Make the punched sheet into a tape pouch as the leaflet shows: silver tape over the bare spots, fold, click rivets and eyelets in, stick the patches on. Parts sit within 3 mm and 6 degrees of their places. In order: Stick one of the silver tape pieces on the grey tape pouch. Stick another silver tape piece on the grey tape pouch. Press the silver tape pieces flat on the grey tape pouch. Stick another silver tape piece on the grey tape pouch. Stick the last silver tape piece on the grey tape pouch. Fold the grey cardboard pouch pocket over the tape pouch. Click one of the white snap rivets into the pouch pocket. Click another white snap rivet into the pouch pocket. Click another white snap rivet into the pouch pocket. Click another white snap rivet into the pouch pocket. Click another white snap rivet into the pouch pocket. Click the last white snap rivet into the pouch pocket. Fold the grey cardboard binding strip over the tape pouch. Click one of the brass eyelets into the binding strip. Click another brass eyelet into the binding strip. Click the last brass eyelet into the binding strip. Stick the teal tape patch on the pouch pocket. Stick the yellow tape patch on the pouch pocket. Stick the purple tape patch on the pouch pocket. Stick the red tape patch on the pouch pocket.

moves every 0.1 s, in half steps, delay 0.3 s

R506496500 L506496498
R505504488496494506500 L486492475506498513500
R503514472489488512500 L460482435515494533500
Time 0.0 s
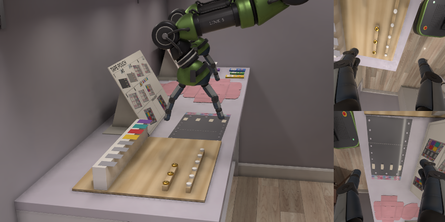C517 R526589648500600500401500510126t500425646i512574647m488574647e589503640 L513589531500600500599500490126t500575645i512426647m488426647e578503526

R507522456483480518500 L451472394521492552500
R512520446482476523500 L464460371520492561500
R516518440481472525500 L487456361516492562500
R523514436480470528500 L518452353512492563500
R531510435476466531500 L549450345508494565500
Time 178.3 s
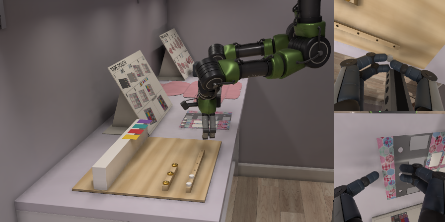C517 R550633696496598479481479404040t500471630i512528630m488528631e632554680 L528622574501600498498502600001t500510629i512488631m488495629e608555581

L559500668504512502500
L559502670504512502500
L561502670504512500500
L561502670504512500500
L559502668504512500500
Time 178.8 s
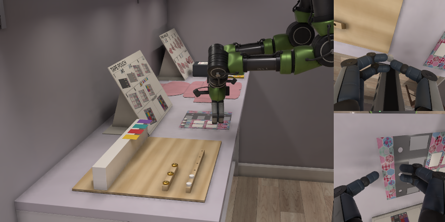C517 R550633696496598479481479404040t500471630i512528630m488528631e632554680 L540622611500600498507502600002t500510629i512488631m488495629e622552573

L557506666504510500500
L555512656502510500500
L544530623502508498500
L531546585502508498500
L517556545
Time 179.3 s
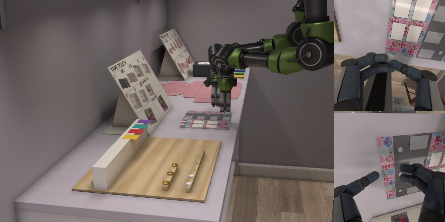C517 R550633696496598479481479404040t500471630i512528630m488528631e632554680 L553623647500600499516501599002t500510629i512488631m488495629e610554567

L507550518
L502534504
hold
hold
hold
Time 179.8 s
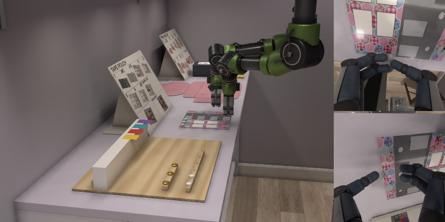C517 R550633696496598479481479404040t500471630i512528630m488528631e632554680 L558633661500600499520501598002t500510629i512488631m488495629e601555575

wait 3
L502510496
L502520494502502500500
L502526496
L502522498
L502516500
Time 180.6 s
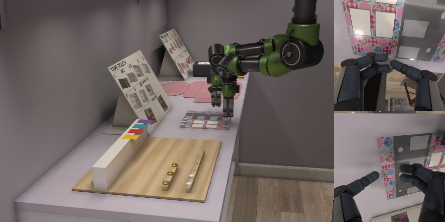C517 R550633696496598479481479404040t500471630i512528630m488528631e632554680 L558634661500600499520500598002t500510629i512488631m488495629e601555575

L502512498
L502508498
L502506498
hold
hold
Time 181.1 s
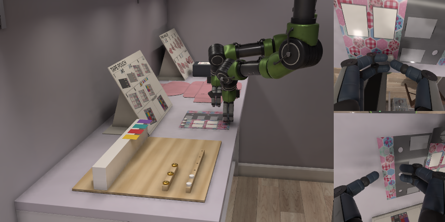C517 R550633696496598479481479404040t500471630i512528630m488528631e632554680 L558639661500600500521500598002t500510629i512488631m488495629e600555576

hold
L502502498t500498499i500503499
L502500498t500500501i500501500
Lt500502500i500499500m500498500
L502498498t500503500i500497500m500497500
L502496498t500505500i500495500m500495500
L502488500t500508500i500493500m500490501
L502476500i500495499m500491501
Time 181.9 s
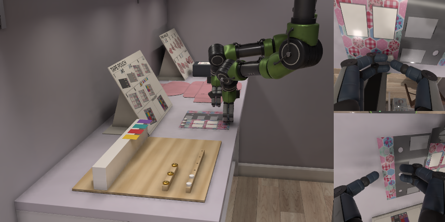C517 R550633696496598479481479404040t500471630i512528630m488528631e632554680 L558639661500600500521500598002t500511629i512488631m488494629e600555576

L500462498498500502500m500493501
L496440490494498502500t500501501i500499500m500496501
L493426474486496504500
L478432433476494505500
L463450389466492507500
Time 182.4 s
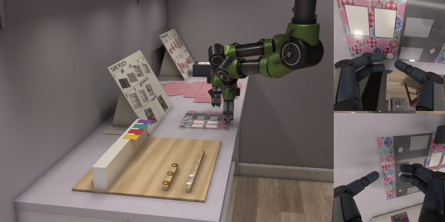C517 R550633696496598479481479404040t500471630i512528630m488528631e632554680 L558636661500600500521500598019t500519629i512481630m488484630e601555575

L452472356462490505500i500501500
L449482342464490505500
L449490338468490505500
L449492338472490505500
L447492338478490503500
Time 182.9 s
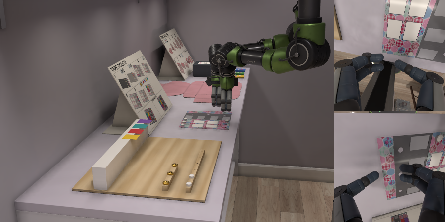C517 R550633696496598479481479404040t500471630i512528630m488528631e632554680 L552623645497598483516518597020t500519630i512481631m488482630e605555570

L447492338482490501500
L447492336488490502500
L447490336492490502500
L447490336498490500500
L447490336502490500500
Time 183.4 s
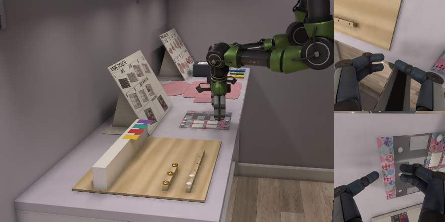C517 R550633696496598479481479404040t500471630i512528630m488528631e632554680 L541621609497594465508535593020t500519630i512482631m488482630e615553569

L447492336508490500500
L445492334514490502500
L445492334518490503500
L445490332524490501500
L445492332528490501500
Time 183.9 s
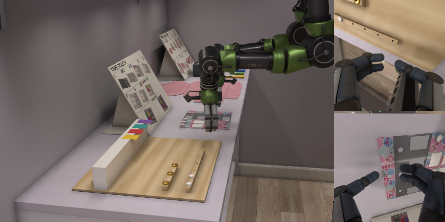C517 R550633696496598479481479404040t500471630i512528630m488528631e632554680 L529619574500594465501535594020t500519630i512482631m488482630e615554578

L447496336534490503500
L456518361534490503500
L469540393532492503500
L484556437522494503500
L495556472
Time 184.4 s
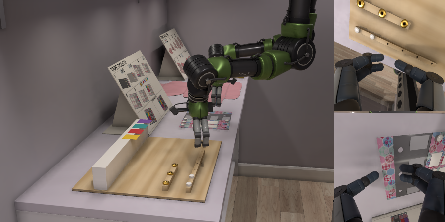C517 R550633696496598479481479404040t500471630i512528630m488528631e632554680 L517618538502599484493516598020t500519630i512482631m488482630e592555573

L500546494504498502500
L502536500500500502500
L502528500
L502524500
L502516500
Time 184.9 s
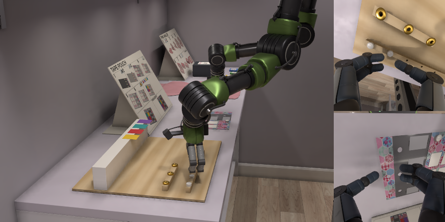C517 R550633696496598479481479404040t500471630i512528630m488528631e632554680 L513629524501600500488500599020t500519630i512482631m488482630e579551560

L502510500
L502504502
hold
hold
hold
